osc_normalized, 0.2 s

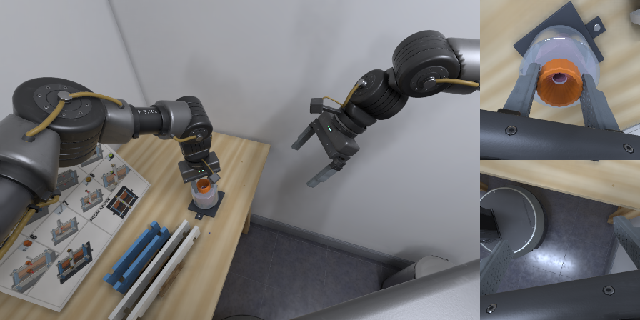R 434 -262 279, 6 50 -87, 99 -11 0, 110. L 557 -9 98, 0 0 -100, -16 99 0, 43. Base. Head -14 49. Camera 124 -19 701, 64 -16 -75, -25 -97 0

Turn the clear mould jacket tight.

[0.000, 0.000, 0.000, 0.000, 0.000, 0.000, -1.00, -0.002, -0.004, 0.000, 0.003, 0.000, -0.321, 0.39, 0.000, 0.000, 0.000, 0.000, 0.000]
